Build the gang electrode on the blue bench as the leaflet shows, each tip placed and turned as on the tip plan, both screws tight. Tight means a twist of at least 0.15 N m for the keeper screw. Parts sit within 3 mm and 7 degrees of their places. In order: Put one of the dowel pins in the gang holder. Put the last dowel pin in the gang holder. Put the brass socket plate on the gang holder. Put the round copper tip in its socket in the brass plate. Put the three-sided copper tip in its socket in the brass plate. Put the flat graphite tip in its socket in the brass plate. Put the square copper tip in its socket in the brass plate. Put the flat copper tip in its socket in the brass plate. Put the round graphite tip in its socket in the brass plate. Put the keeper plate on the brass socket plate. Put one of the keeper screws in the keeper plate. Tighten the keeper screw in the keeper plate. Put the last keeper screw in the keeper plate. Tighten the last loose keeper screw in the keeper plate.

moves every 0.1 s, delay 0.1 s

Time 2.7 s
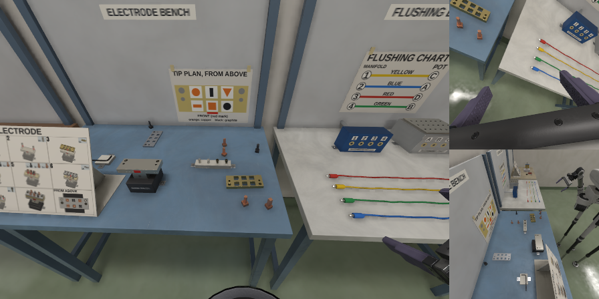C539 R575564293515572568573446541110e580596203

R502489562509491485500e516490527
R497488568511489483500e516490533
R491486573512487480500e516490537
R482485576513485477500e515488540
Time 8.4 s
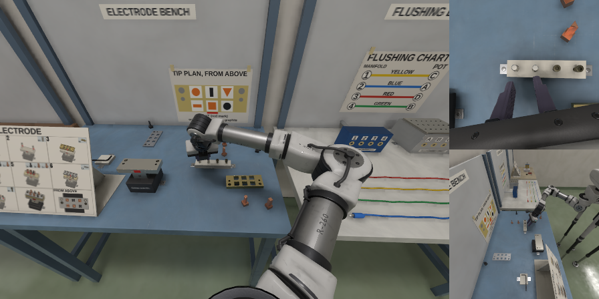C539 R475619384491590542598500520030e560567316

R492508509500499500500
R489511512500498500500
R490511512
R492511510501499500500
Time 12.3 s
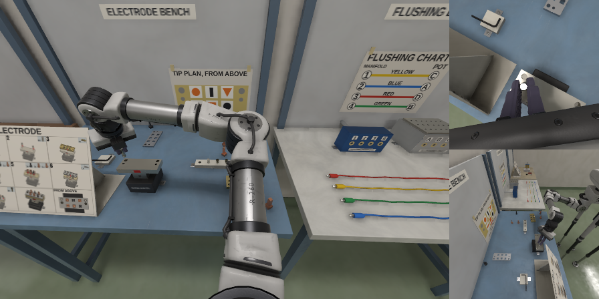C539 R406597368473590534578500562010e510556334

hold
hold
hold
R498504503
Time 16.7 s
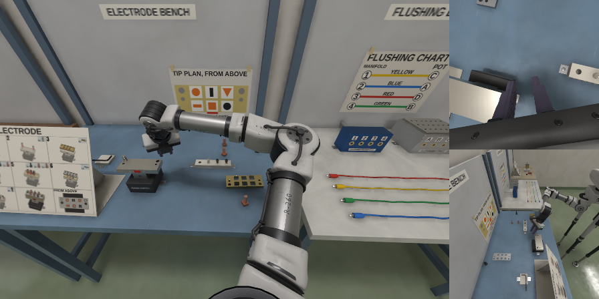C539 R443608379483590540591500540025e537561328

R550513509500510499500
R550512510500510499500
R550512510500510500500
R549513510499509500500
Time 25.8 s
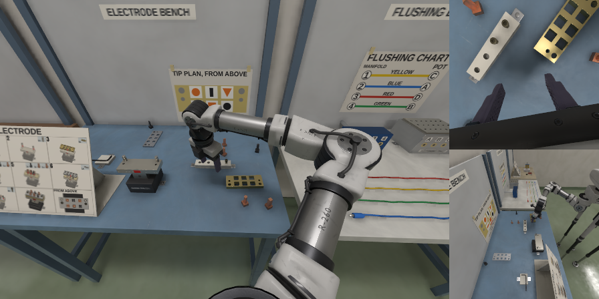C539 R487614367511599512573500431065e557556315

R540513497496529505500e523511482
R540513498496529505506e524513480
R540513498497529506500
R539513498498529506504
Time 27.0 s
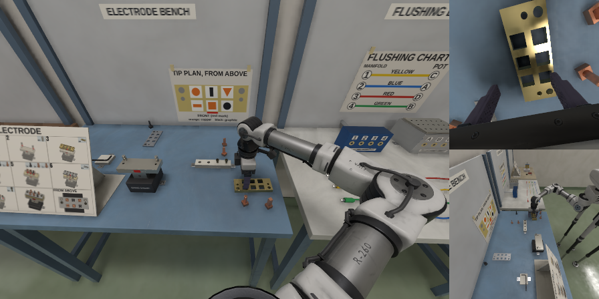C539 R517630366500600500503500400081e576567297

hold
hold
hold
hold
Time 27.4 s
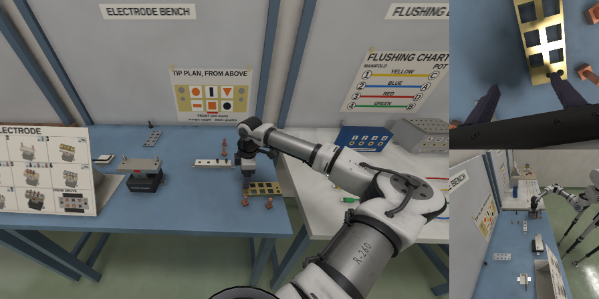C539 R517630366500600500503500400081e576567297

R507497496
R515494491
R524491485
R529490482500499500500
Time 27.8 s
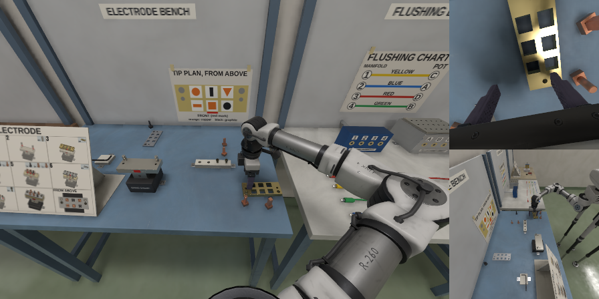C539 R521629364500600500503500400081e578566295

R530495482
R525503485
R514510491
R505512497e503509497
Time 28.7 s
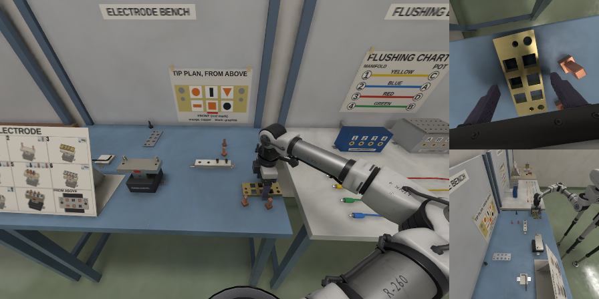C539 R533631356500600500504500400081e585568282

R500507499
R500508499
R500508499
R500507500
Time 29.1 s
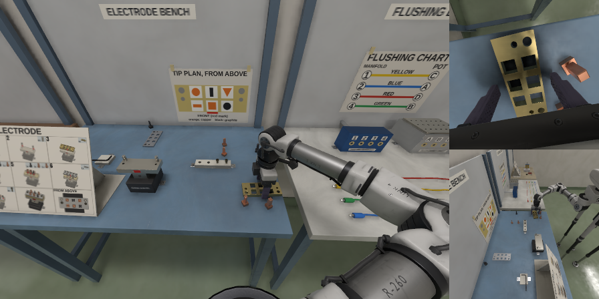C539 R533633356500600500504500400081e585569282

R500506500
R500504500
hold
hold
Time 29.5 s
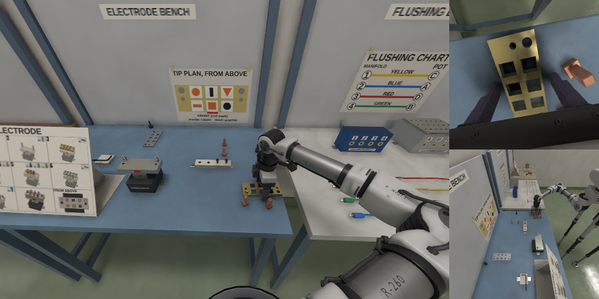C539 R533636356500600500504500400081e585570282

R500500500500500499460
R500500500500500499460
R500500500500500500460
R500500500500500500460
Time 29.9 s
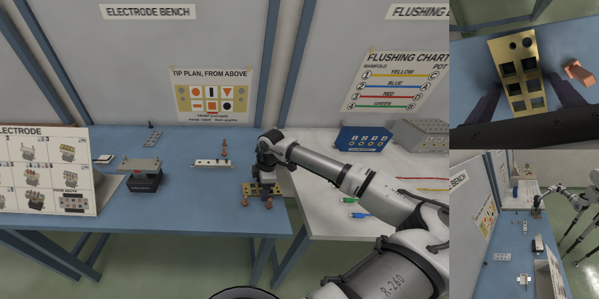C539 R533636356501600500504500400070e585570282

R500500500500500500460
R500500500500500500490
R500500500500500500490
R500500500500500500490
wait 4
R500490500
R499478500
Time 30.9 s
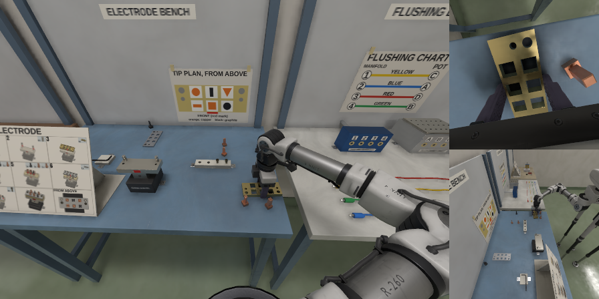C539 R533636356500600500504500400058e585570282

R495464500501497500500
R489456500501492500500
R478457500500484500500
R469465500500476500500
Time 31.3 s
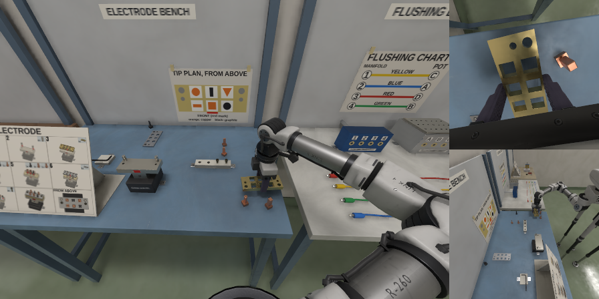C539 R530621356500600500512500401058e583562284

R462476500500472500500
R460484500500471500500e487501525
R460488499500470500500e485501526
R460489500500470500500e484501526
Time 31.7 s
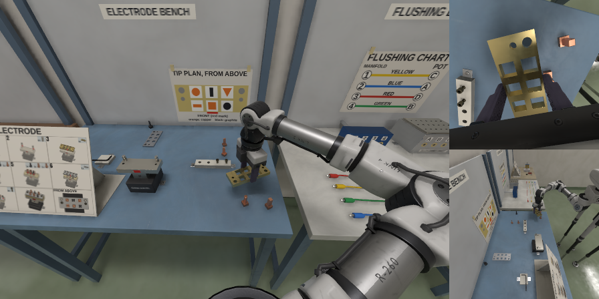C539 R514612356501600500551500414058e577560293

R460489499500470500500e482499526
R459489500500470500500e481500526
R460489500500470500500e479497525
R460489499500470500500
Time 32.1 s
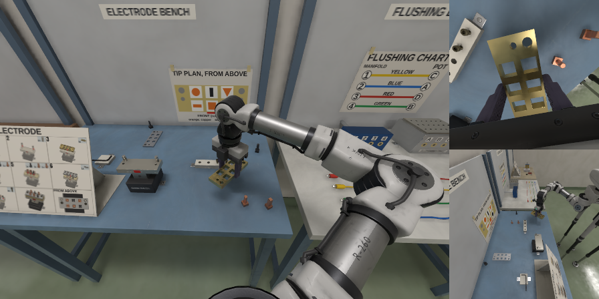C539 R497608356501600500583500445058e569560305

R460489499500470500500
R459489499500470500500
R460489500500470500500
R460489499500470500500
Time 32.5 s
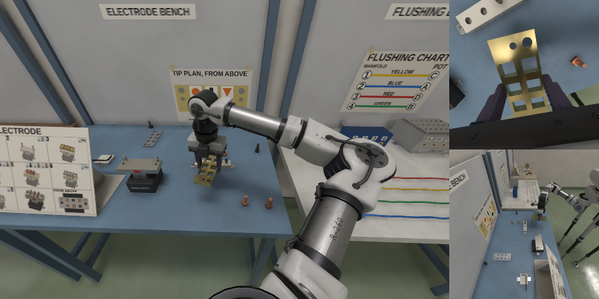C539 R480605355501600500599499487058e558559315

R460489499500470501500
R459489499500470501500
R460488500500470500500
R460488500500470500500
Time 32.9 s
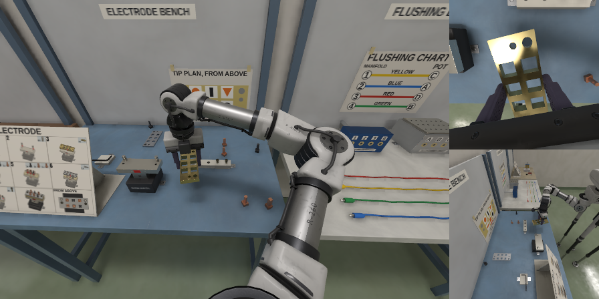C539 R463601355500600500595500531058e544559324

R460489499500470500500
R460490499501470500500e465495513
R460489499501470500500e465488509
R460489499500470501500e464489508
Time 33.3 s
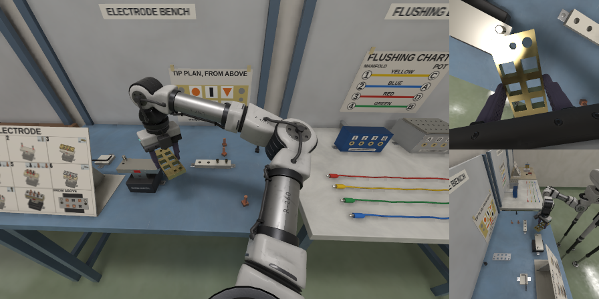C539 R448597355501600500576499565058e533558329

R460488499500470501500
R460489499500470500500
R460490500500470500500
R462492501500471500500
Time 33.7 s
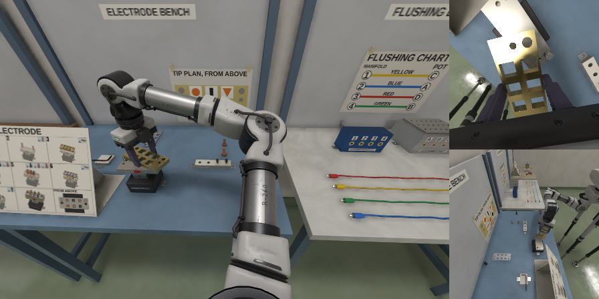C539 R429593355501600500535500594058e512555333

R469503505500476500500
R477514509500482500500
R488518510500490501500
R496514507
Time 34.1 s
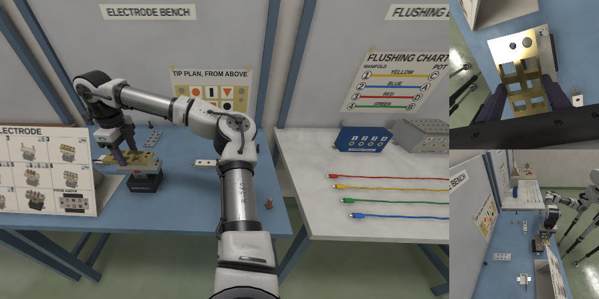C539 R417596357501600500503500600058e502558335

R500506503
R501500501
hold
hold
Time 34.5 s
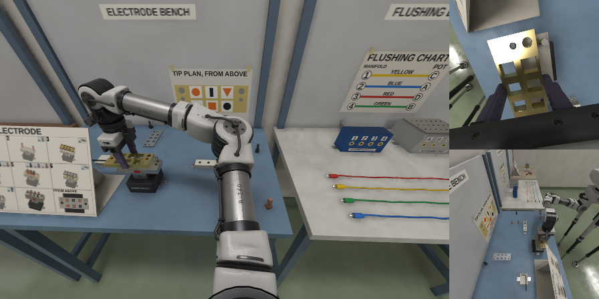C539 R417600359500600500502500600058e502560335

R503500506
R505502513
R506504516501500500500
R504503513
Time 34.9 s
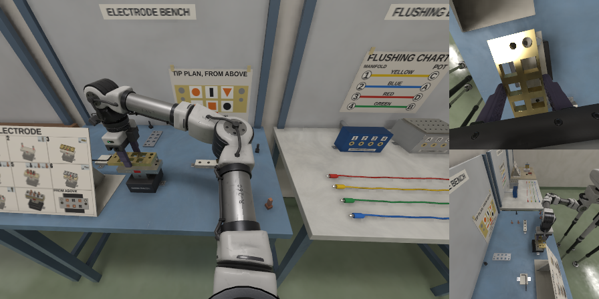C539 R418601363500600500502500600058e503561335

R502500507
R501498502
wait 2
R500498500
R500500500
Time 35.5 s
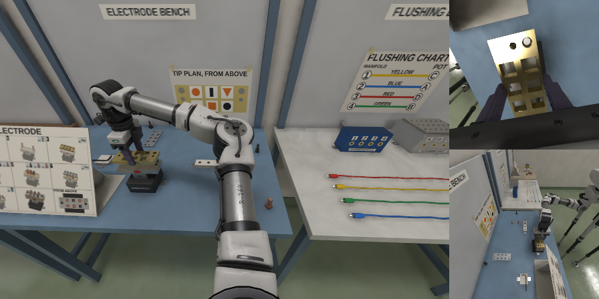C539 R419602365500600501502499600058e503561335

R500502500
R500502499
R500502499
R500502500
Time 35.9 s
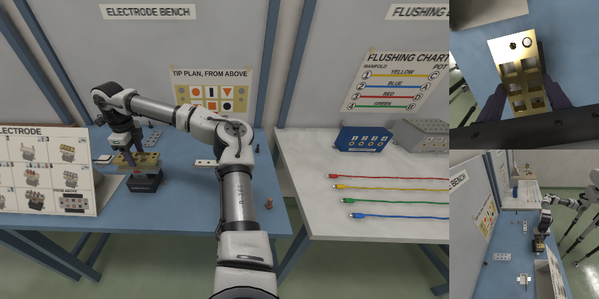C539 R419604365500600501502499600058e503562335

R500503500
R500503500
R500502500
R500502500
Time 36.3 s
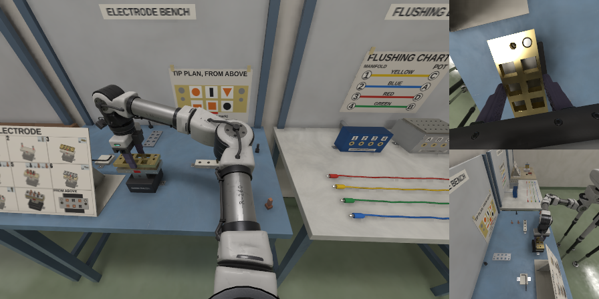C539 R419606365500600501502499600058e503563336

R500503499
R501503499
R500503499
R500502500
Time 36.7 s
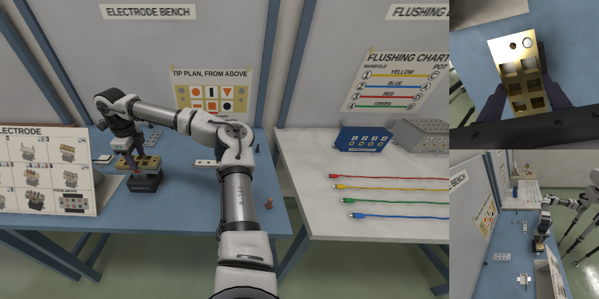C539 R419608365500600501502499600058e504564336

R500502500
hold
hold
R500498500
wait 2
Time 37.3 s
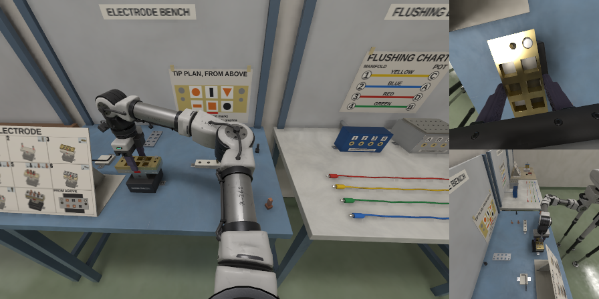C539 R419609365499600501502499600058e504564336

hold
R500500500500500500514
R500500500500500500512
hold
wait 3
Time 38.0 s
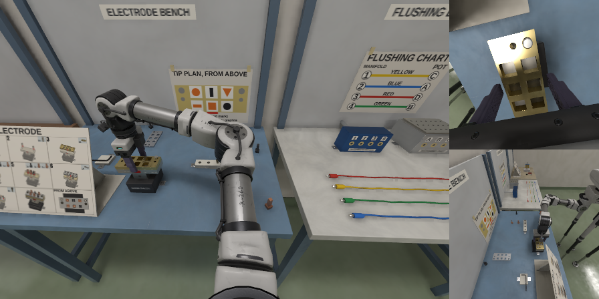C539 R419609365499600500502500600070e504564336

hold
hold
R500492500
R502483499500500500503
R508474497500502501500
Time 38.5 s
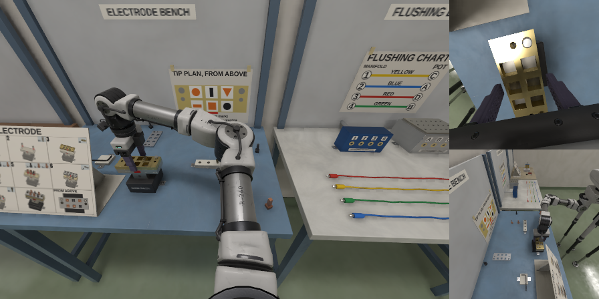C539 R419606365499600501502499600070e503564336

R518473494500505502494
R531484490500508503500
R543499487500511505487
R549507485501513506500
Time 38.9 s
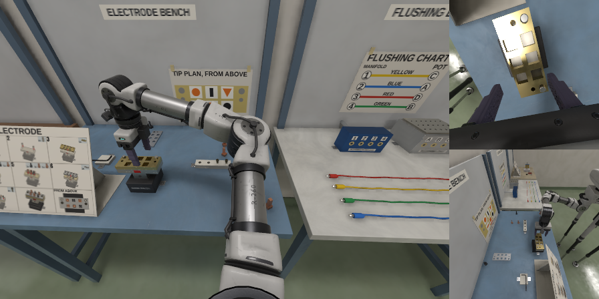C539 R431599362495600502513499599067e518560334

R550508485501513506489
R549507485501512505500
R549507485501512505495e556513478
R549507485501513506500
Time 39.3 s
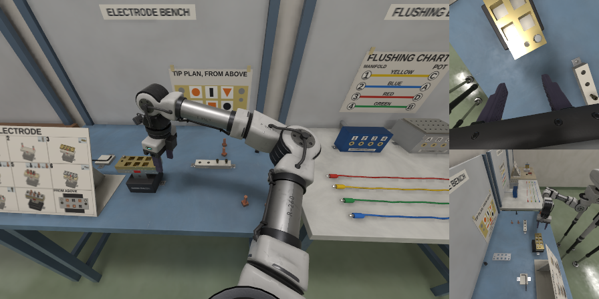C539 R452602355487599506531498595051e544564326

R549507485501513506496
R549507485501513505500
R549507486502513505496
R550507486503512505500
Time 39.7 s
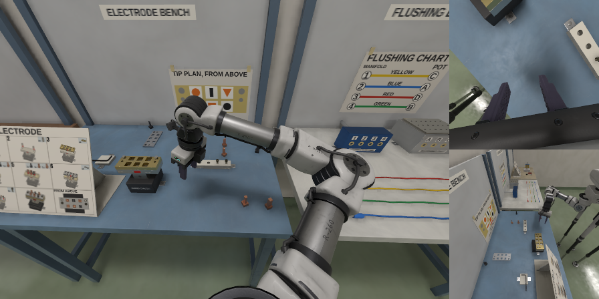C539 R473605349481597512549499587043e566570311

R550507486503512504496
R550507486502513504500e537520450
R550507486503513504496e534525446
R550506486503512504500e530524443
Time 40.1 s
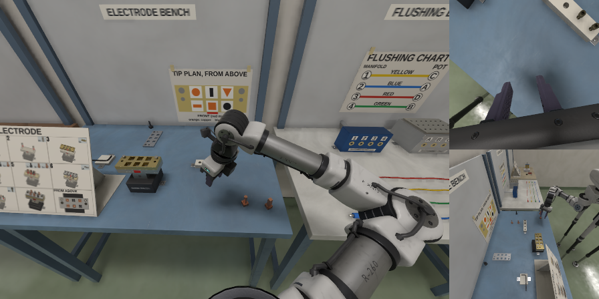C539 R494608343477595520564499577035e583579289

R549507486503512504496
R548509487504512504500
R544513489504511503500
R531520494502509502500
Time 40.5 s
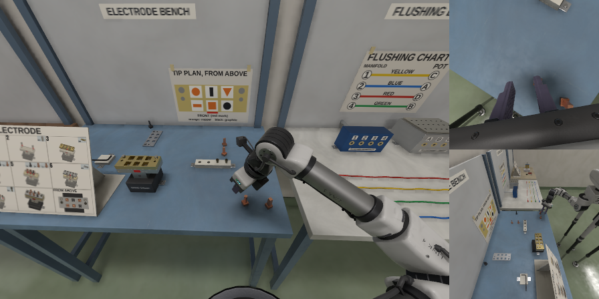C539 R514611338476592530577499564031e591589263

R517526500501506501500
R506524503
R501517503500501500503
R499508501
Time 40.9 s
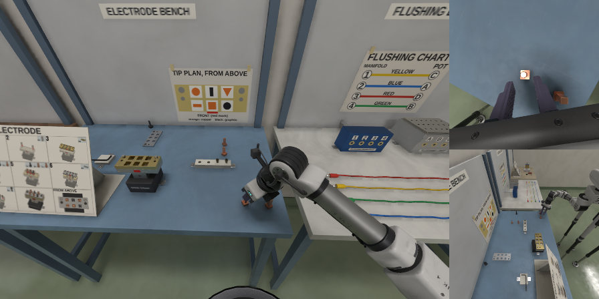C539 R518620338476592532580500560031e591595257

hold
R500500500
R500500501500500500496
hold
